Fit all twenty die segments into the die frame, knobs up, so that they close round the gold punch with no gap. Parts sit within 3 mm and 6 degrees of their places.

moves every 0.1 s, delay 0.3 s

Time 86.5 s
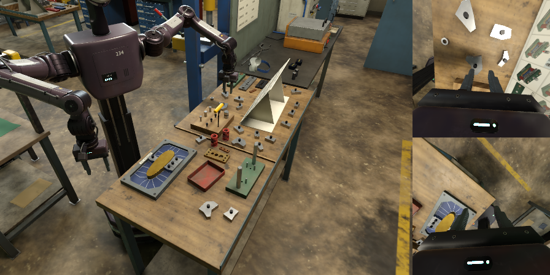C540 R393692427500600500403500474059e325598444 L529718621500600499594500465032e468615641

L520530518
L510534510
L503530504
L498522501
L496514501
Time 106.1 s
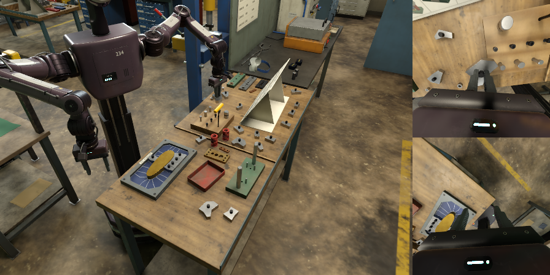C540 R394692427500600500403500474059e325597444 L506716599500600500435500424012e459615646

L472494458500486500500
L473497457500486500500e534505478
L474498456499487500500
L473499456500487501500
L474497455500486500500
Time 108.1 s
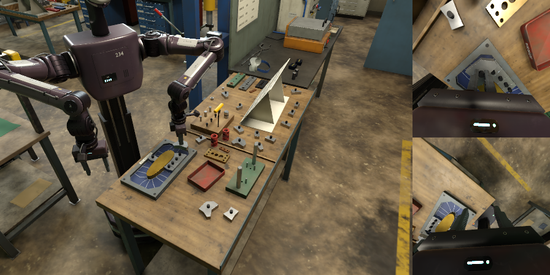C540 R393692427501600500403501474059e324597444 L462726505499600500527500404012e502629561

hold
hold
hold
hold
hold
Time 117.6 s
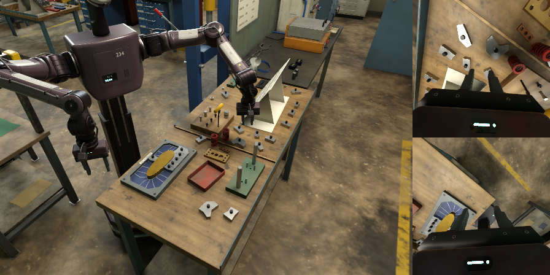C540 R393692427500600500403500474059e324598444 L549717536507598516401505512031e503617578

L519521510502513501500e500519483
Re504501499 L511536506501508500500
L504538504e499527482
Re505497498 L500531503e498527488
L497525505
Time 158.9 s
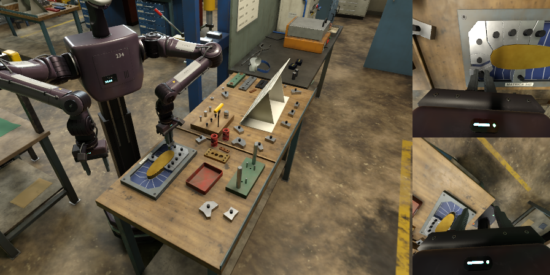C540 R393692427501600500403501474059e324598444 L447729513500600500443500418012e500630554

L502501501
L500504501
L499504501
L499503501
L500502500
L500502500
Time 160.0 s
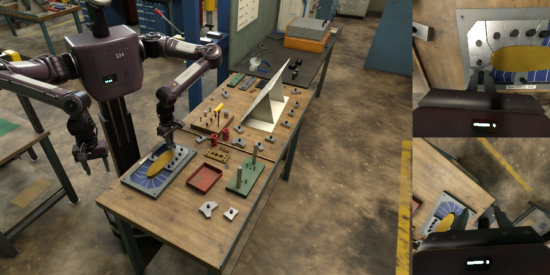C540 R393692427501600500403501474059e324598444 L447732513500600500442500418012e500632554

L500503501
L500503501
L500503501
L500502501
hold
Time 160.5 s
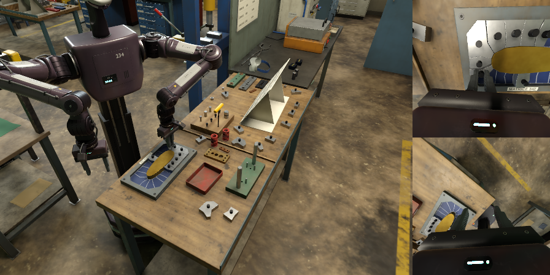C540 R393692427501600500403501474059e324598444 L447734513500600500442500418012e500633554

L500499501
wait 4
L501499502
hold
L501500502500500499500
hold
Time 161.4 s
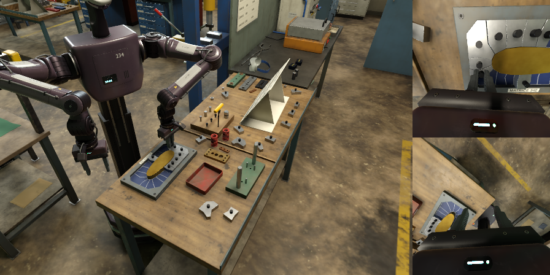C540 R393692427501600500403501474059e324598444 L447735513500600500442500418012e500634554

hold
L501499502
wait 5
L500500502
hold
L500501501
L500501501
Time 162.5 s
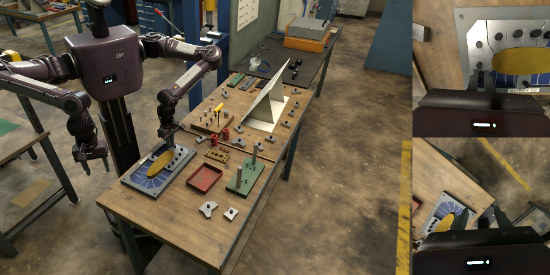C540 R393692427501600500403501474059e324598444 L448735513500600500442500418012e500634554

L500501501
L501501501
hold
hold
hold
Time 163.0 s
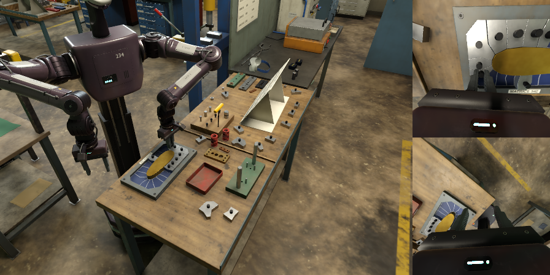C540 R393692427501600500403501474059e324598444 L448736513501600500442500418012e500634554

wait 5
L500499501
hold
hold
hold
L500500501500500500514
L500500501500500500507
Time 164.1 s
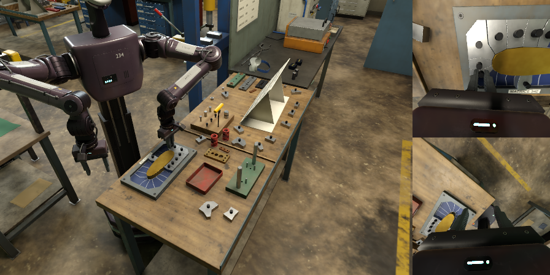C540 R393692427501600500403501474059e324598444 L448736513501600500442500418012e500634553

hold
hold
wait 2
L499498501
L499492502
L499483502
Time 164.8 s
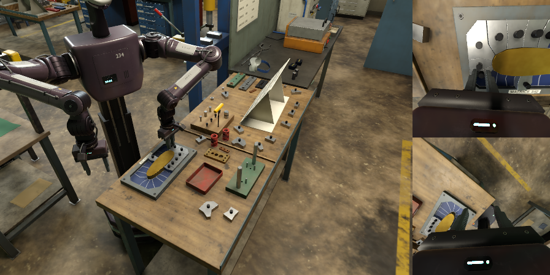C540 R393692427501600500403501474059e324598444 L448736513501600500442500418019e500634553

L506473501500502500500
L516467499500504500500
L529473495500507500500
L540485493500510500505
L546492492500511500500
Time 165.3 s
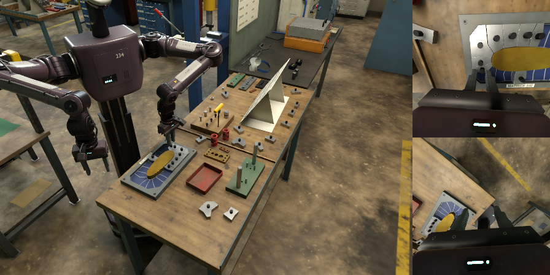C540 R393692427501600500403501474059e324598444 L451725513501600500440500420019e502628558

L546494492500512500500
L545494493500512500500e501491514
L546494494500512500503
L547495496500512499500
L548497500500512499503
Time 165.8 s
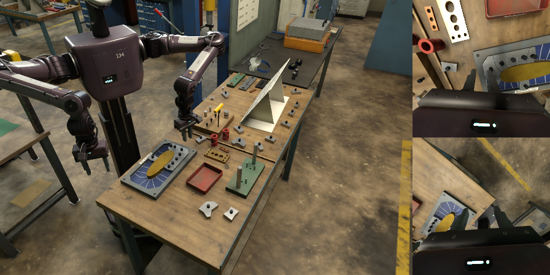C540 R393692427500600500403501474059e324598444 L475720508500600500424500434024e504623571

L548498504500512500500
L548498508500512500500
L546500514500512499500
L543501520500512499500e500497513
L542501523500512500500
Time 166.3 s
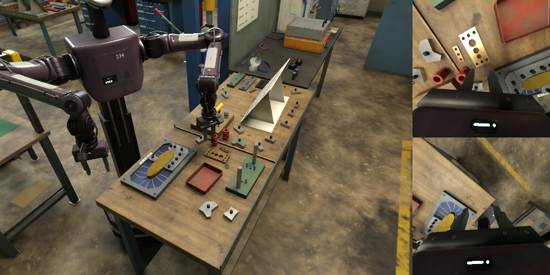C540 R393692427501600500403501474059e324598445 L502718509500600500411500454030e504622578

L542500523500512500505
L542501524500512499500
L541504524500512499500
L532517519500509500500
L520531513500505500497
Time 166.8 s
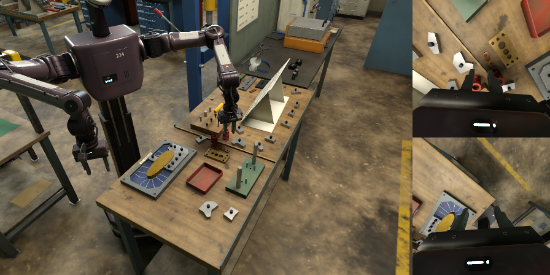C540 R393692427501600500403501474059e324597444 L527719521500600500403500475030e503621586

L509535506500503499500
L501532501
L497523500500500500507
L497514501
L498507501
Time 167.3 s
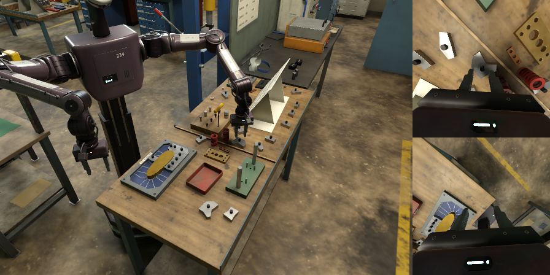C540 R394692427500600500403500474059e324597444 L537734527500600500401500485035e504627583

hold
L499499500
hold
hold
hold
hold
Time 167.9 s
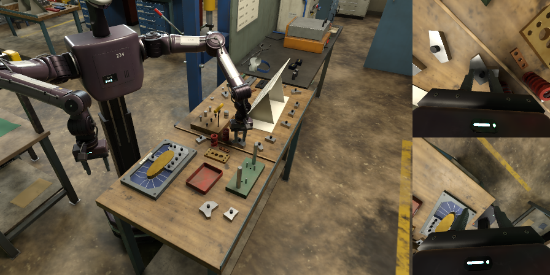C540 R393692427500600500403501474059e324597444 L537739527500600500401500485032e504629581

hold
L498498500
hold
hold
L498499501500500499468
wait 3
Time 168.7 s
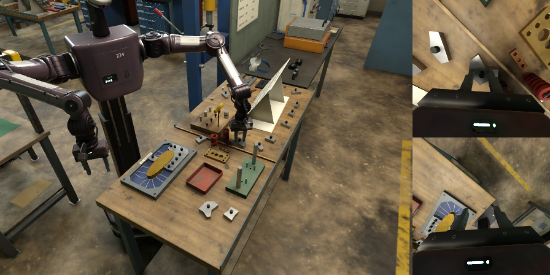C540 R393692427500600500403501474059e324597444 L537738527500600500401500485032e504629581

hold
hold
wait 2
L500489500500498500500
L500478500500495500500
L498464498499491500500
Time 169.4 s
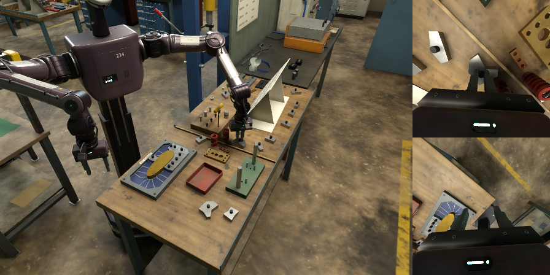C540 R393692427500600500403501474059e324597444 L537738527500600500401500485012e504629581

L494455497499487500500
L487460488500484500500
L479473477500483500500
L473484467500483500500
L471491463500482500500
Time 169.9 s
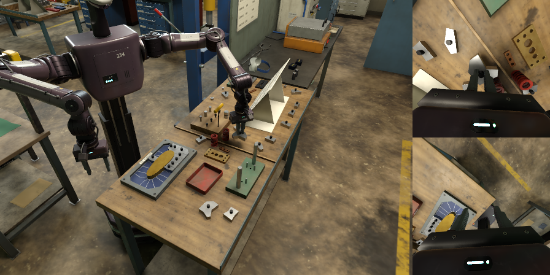C540 R393691427500600500403500474059e324597444 L535722525500600500406500465012e504624586

L469495464500482500500
L468495469500483500500
L465495475500483500500
L463494479499482500500e498497479
Re504501499 L461496487500482500500e498493483
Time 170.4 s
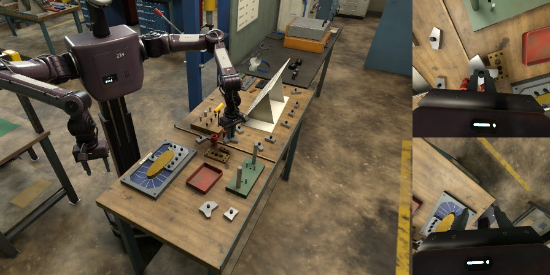C540 R394692427500600500403500474059e324597444 L520718506500600500423500436012e504624574

L459498493500482500500
L457500501500481500500
L457499505499481500500e499498495
Re504501499 L455502511500482501500e499495495
L454502513500483501500
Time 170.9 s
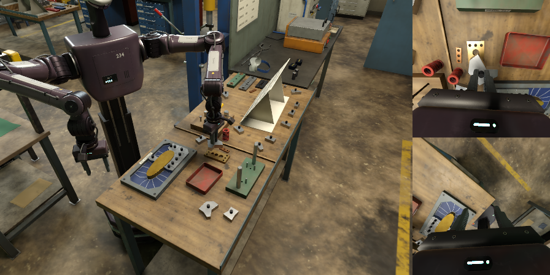C540 R393692427500600500403501474059e324598444 L498717499501600500450500413012e504623569

L454501514500483500500
L454499512500482500500
L454502514501482500500
L454503514500482500500e497505483
L453502513500482501500e495498478
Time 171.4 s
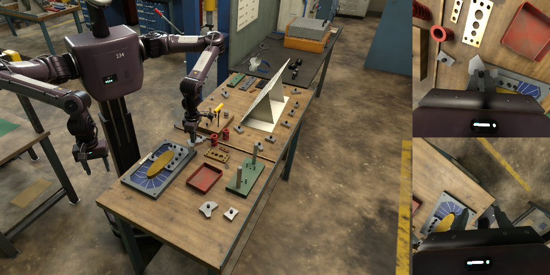C540 R393691427501600500403501474059e324598444 L473719505500600500482500402012e503624567

Re503502500 L453501514500482501500e493495472
L454502514500482500500
L458503514500483500500
L470509510500486501500
L484516507501489500500
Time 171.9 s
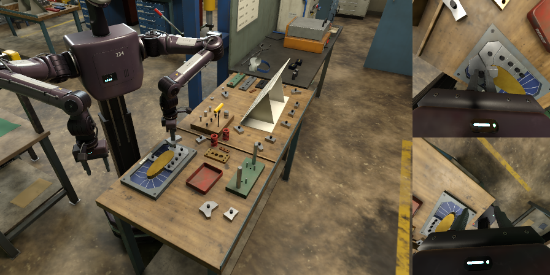C540 R393692427500600500403500474059e324598444 L447721512500600500516500401012e500625554

L494514503500492500500
L499509501500496500500
hold
L500499502
hold
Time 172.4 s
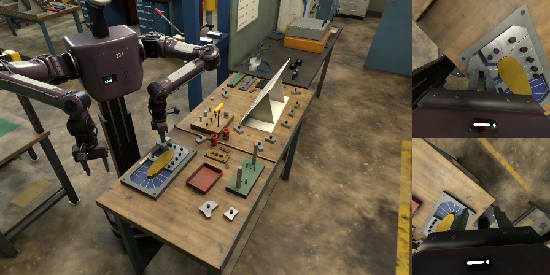C540 R393692427501600500403501474059e324598444 L439728514500600500534500406012e498631547

hold
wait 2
L500499501
L501499501
L500499501500499500500
L500498501
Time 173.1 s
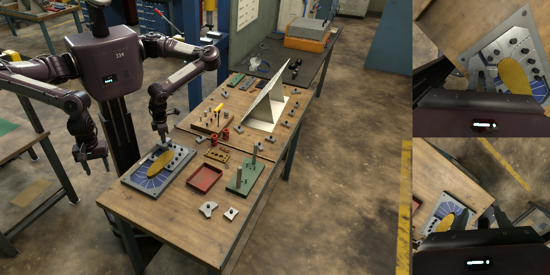C540 R393692427501600500403501474059e324598444 L439728515500600500534500406012e498632548

Le500497499
hold
hold
hold
hold
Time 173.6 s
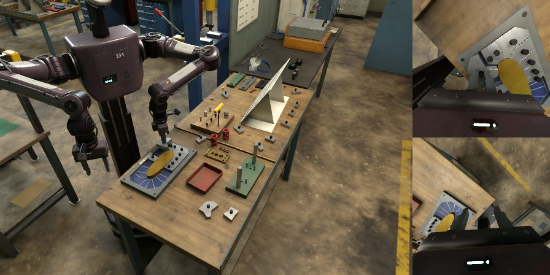C540 R393692427501600500403501474059e324599444 L439729515500600501535501406012e498631548

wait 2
L500499501
L501499499
L502500499499500500500
L501502500
L500504501
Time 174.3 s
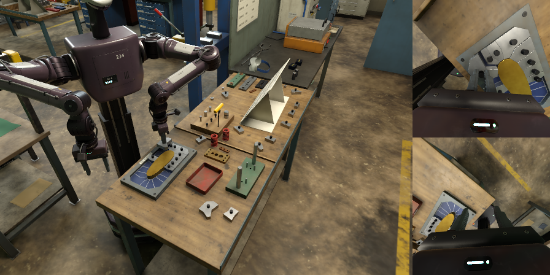C540 R393692427501600500403501474059e324598444 L439729514500600501535501406012e498631548

L500503500
L500502500
L501501499
L501500499
L501500499
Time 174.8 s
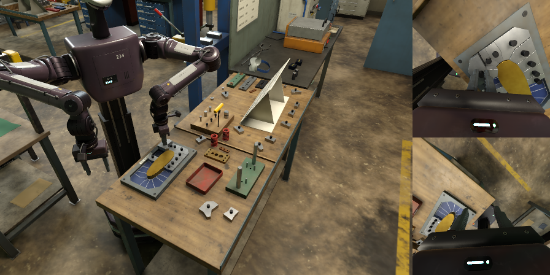C540 R393692427501600500403501474059e324598444 L440731514500600500535500406012e498633548

L501501500
L501502500
L501502500
L501502500
L500498500
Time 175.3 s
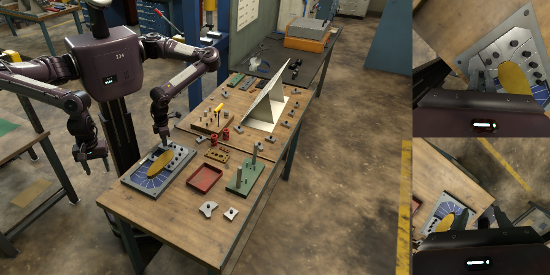C540 R393692427501600500403501474059e324598444 L440733514500600500535500406012e498634548

hold
hold
hold
hold
hold
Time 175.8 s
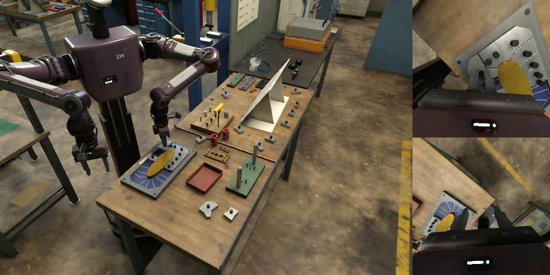C540 R393692427501600500403501474059e324598444 L440733514500600500535500406012e498634548

L502498500
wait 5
L501498499
hold
L501499499
L501501499
L501503499
L500498501500500500500
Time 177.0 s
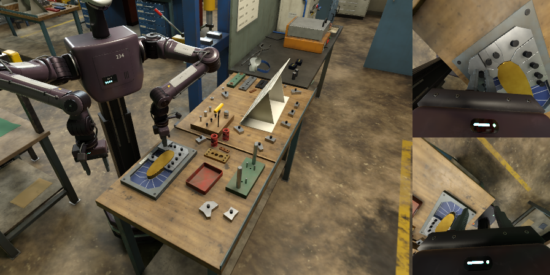C540 R393692427501600500403501474059e324598444 L440733514500600500535500406012e498634548

L501496500
hold
hold
hold
hold
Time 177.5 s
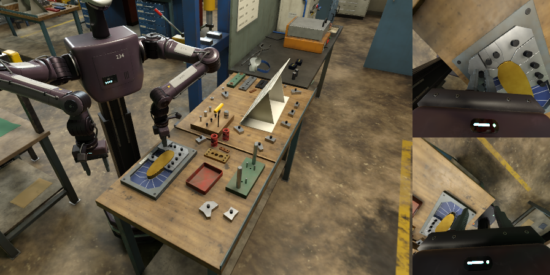C540 R393692427501600500403501474059e324598444 L440733514499600501535501406012e498634548

L501498499499500499500
hold
hold
hold
hold
hold
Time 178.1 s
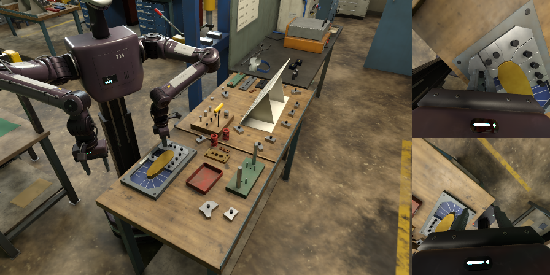C540 R393692427501600500403501474059e324598444 L440733514500600501535501406012e498634548

hold
hold
hold
L501500499
L501501500
L501502500
L501503500
L501497501
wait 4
